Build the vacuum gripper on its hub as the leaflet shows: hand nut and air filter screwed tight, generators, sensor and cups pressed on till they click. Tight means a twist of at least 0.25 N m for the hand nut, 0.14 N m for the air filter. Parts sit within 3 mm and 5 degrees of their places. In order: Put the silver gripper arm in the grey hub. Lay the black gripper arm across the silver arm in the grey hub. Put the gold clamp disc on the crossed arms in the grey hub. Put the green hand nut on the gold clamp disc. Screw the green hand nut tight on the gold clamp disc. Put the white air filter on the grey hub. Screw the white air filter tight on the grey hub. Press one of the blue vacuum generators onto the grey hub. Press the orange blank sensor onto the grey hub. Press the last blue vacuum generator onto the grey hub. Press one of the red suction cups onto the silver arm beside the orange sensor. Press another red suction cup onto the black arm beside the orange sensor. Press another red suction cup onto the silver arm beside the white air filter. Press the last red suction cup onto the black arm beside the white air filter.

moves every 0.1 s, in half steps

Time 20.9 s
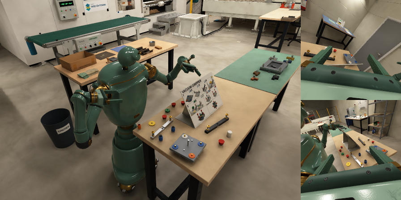C533 R448644488588523541542497409110e390702456 L572653572522508403410462477110e528707655

hold
L498498498
L496496492502502498500
L491494484504506498500
L486492473506510496500e525488489
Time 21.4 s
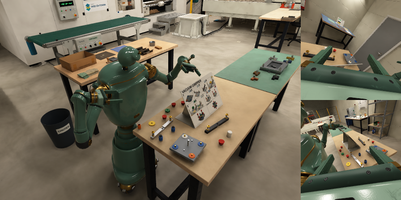C533 R448644488588523541542497409110e390702456 L571652570520509402409464478110e530705655

L480490463508514494500e535484482
L473486455510516491500e543474484
L469486452514518491500e547462483
L465486452517520489500e551452483
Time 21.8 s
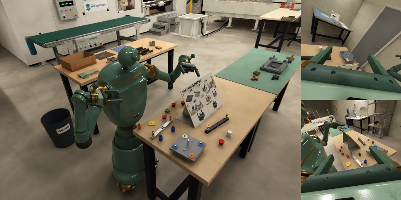C533 R448644488588523541542497409110e390702456 L566650561509516402406470486110e539700651

L463490452521518485500e551444485
L465494456525516485500e549436489
L470498464529512482500e544426494
L477504475531508482500e534420500
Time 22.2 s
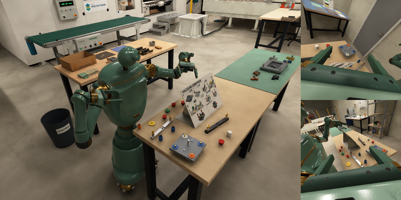C533 R448644488588523540542497409110e390702456 L559649551501533406402483493110e549685649

L487508489533504482500e524418507
L500510502533498484500e515416511
L511514515533490486500e503418520
L522514531531484488500e490424531
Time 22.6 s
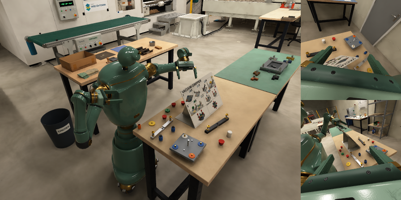C533 R448644488588523540542497409110e390702456 L559651551508555417401497489110e553668652

L531512546529480490500e478430539
R498498502 L537512560528476492500e471440546
L540512568524472495500e460454544
L540512576518470499500e457462547
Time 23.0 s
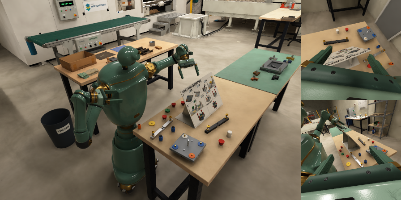C533 R448644488588523541542497409110e390702457 L566654563524570433404506472110e546654661

L537512580514470503500e454476545
L533512580510472505500e456494541
L526512577508474506500e460500534
L520516569506476508500e462506532
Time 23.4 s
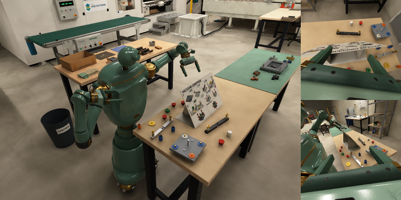C533 R448644488588523541542497409110e390702456 L574657580535576445412506453110e536652670

L515516559502478508500e465510526
L511514549500482508500e471516522
L506512540500486506500e479510513
L504510530500490506500e484506509
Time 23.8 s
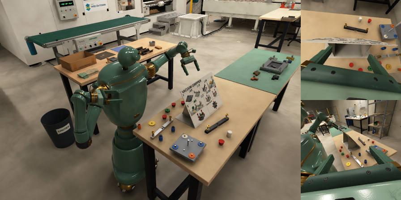C533 R448644488588523541542497409110e390702456 L576660591537578450419501441110e529654675

L501506518500494504500e490506507
L500502508500496502500
L500500502
hold
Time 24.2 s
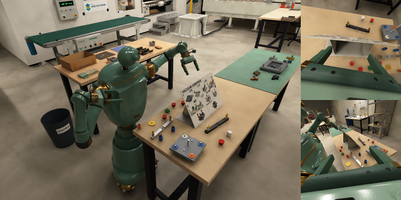C533 R448644488588523541542497409110e390702456 L576661594538579451421500439110e528655676

hold
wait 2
R504498502498498504500
R510494505496496506500e505476484
R516492507495496510500e511466475
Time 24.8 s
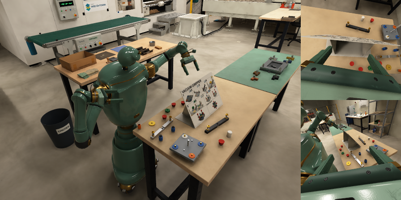C533 R449643489587526542544497410110e390699454 L576661594538579451421500439110e528655676

R520494507493496514500e510456471
R522494507489496517500e508446469
R524494505489498519500e506436472
R526494501489502523500e500428472
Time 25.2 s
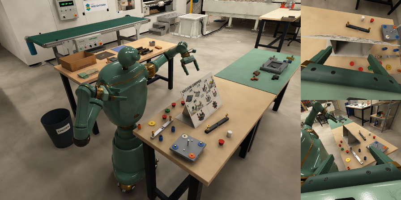C533 R454642490582540542547496412110e392688448 L576661593538579451421500439110e528655676

R526498497487508525500e495422474
R523500489487512527500
R521500481489518527500
R516500471489522525500e476422495
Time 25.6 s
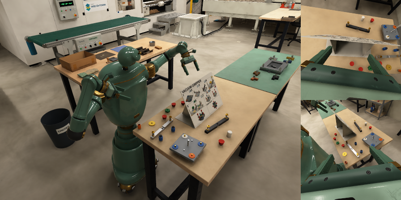C533 R460642488575559531540497408110e390670443 L576661594538579451421500439110e528655676

R510502463491526523500e466430502
R504502456493530522500e460436506
R499502450497532518500e461444512
R493502448499532516500e457456514
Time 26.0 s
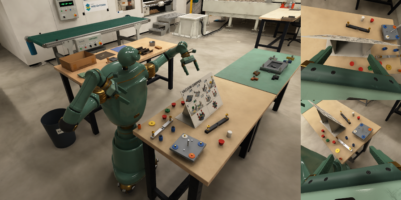C533 R461643478568572513521498402110e383656445 L577661594538579451421500439110e528655676

R487502449499532512500e459464516
R483500453501530510500e465472516 Le500502500
R484500459502526508500e471480514
R486500465502522504500e475486513 Le498494500
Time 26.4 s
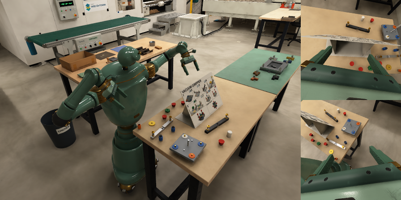C533 R458643468563578499499499400110e375650448 L576661594538579451421500439110e528655676

R489500475500516502500e479490513
R491502484500510502500
R496500492
hold
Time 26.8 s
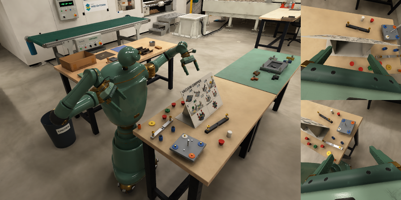C533 R457644464561579494491500400110e372649450 L577661594538579451421500439110e528655676

hold
hold
hold
B500501503
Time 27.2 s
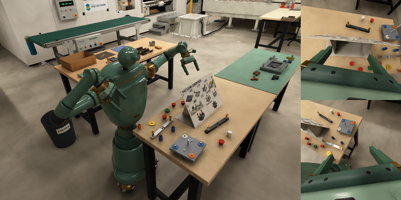C533 R457644464561579494491500400110e372649450 L576661594538579451421500439110e528655676

B499504512
B498509524
B496514536
B495519547
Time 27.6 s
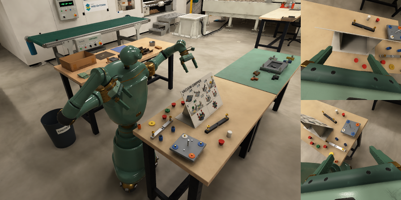C533 R468644471562579500500500400110e382649449 L577661610542579455426500432110e523655685

B494522557
B493525566
B492527572
B492528575
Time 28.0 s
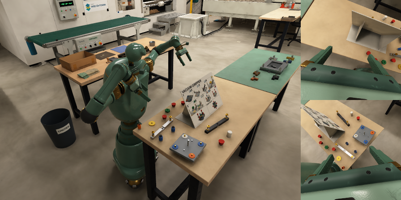C533 R494644490561579512520500402110e412649452 L572661648550579464441500419110e505655710

B491529577
B491529577
B492528574
B493526568
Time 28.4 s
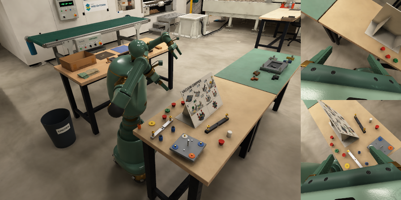C533 R517644518556579525541500409110e446649462 L557661689557579476461500408110e478655735

B494523560
B495520551
B496516541
B497511529
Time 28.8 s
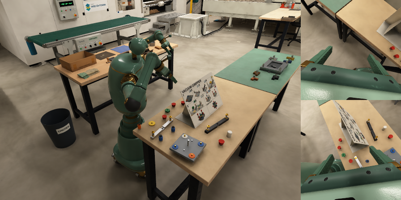C533 R528643538552579533554499416110e468649473 L544661713559579484475500403110e456655748

B498507517
hold
hold
hold
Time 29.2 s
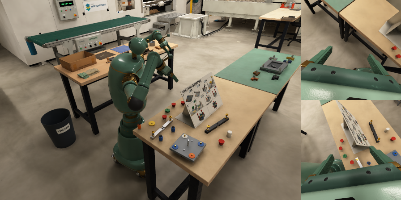C533 R529644540552579534555500417110e472649476 L541661716560579485477500403110e452655750

hold
hold
hold
hold
R500504500e504506500 L500504500e490494499
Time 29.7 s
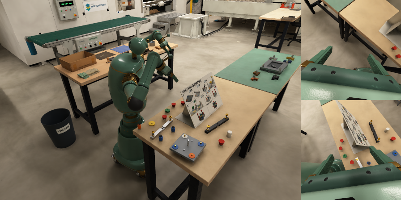C533 R529644540552579534555500417110e472649476 L542661716560579485476500403110e452655750

R502518500e514524501 L502518500e475478491
R502532500e522542501 L502534500e461468482
R502542500e520548499 L502540498e458466474
R500536500e520546499 L500534498500500500500e462470470
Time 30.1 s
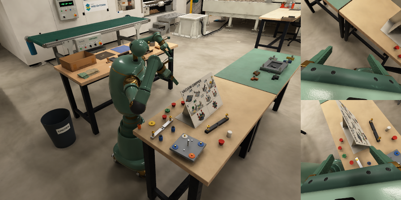C533 R529650540552579534555500417110e475657476 L542668716559579486477500403110e445649747

R496522500e516532501 L496520498e468468470
R494506500e510514501 Le477468477
hold
hold
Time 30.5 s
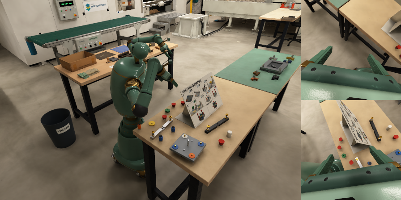C533 R529653540552579534555500417110e477661476 L542670716559579486477500403110e441643742

hold
L500500500
R496506494500498500460
R487520481500496500460
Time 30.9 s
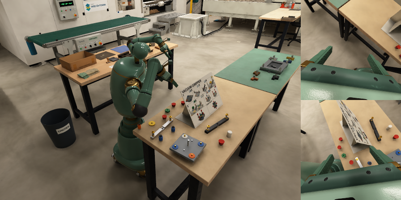C533 R528653540551579534556500417109e476661476 L542670716559579486477500403110e441643742

R474536463498492500460
R463554446498490502470
R456566438498488502500e309478515
R454572438498488502500e330480534
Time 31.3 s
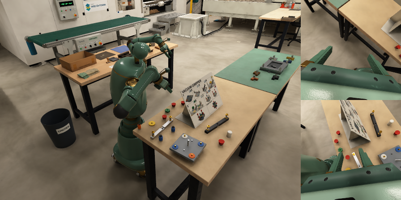C533 R522664530548580537562499421048e445660475 L541670716559579486477500403110e441643742

R461580444500488502500e370494539
R472594458498486502500
R478602469498486502500
R485606481498486502500
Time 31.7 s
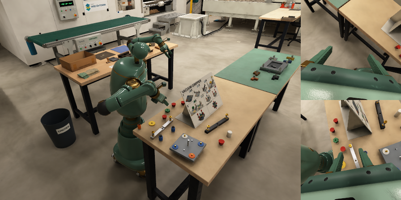C533 R515684520543580542570500428048e423659482 L541670716560579486477500403110e441643742

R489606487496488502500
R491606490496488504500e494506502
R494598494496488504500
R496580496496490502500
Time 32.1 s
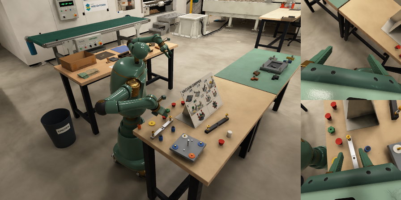C533 R513707518537581545576501435048e421660484 L542670716559579486477500403110e441643742

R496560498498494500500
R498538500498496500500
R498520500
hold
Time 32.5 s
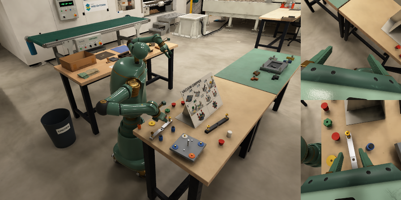C533 R513716518536582545579500438048e422660483 L542670716559579486477500403110e441643742

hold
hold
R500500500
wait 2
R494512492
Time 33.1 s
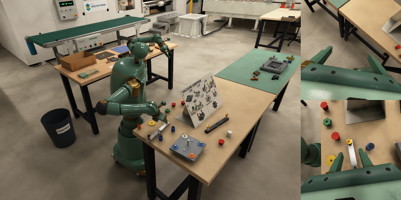C533 R513716518536582545579500438048e422660483 L542670716559579486477500403110e441643742

R487526487
R485540485500498500500
R485550485
R487554487
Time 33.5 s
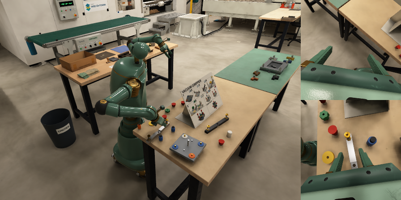C533 R510725515535582545579500439048e421659483 L541670716559579486477500403110e441643742

R492552492e508510496
R496542496e510514495
R500528498e510506495
R500514500
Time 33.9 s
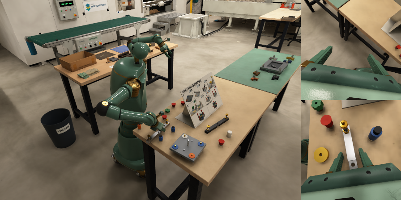C533 R509734514535582545579500439048e423661482 L542670716559579486477500403110e441643742

hold
hold
hold
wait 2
R498500500500500502460
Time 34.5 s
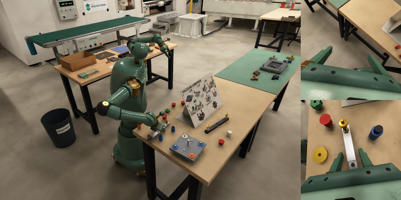C533 R509734514535582545579500439048e423661482 L542670716559579486477500403110e441643742

R498500500500500502460
R500498500500500500466
hold
R500490500
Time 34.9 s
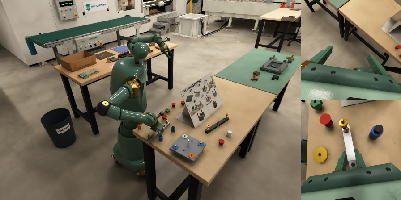C533 R509734514535582545579500439025e423661482 L542670716559579486477500403110e441643742

R500476500
R500464500
R500456500
R500464500
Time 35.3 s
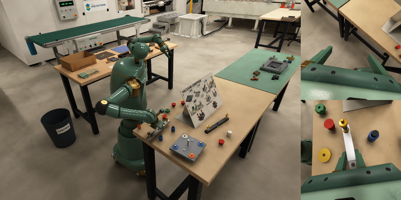C533 R509728514535582545579500439025e421660484 L542670716559579486477500403110e441643742

R500482500
hold
hold
R509482489
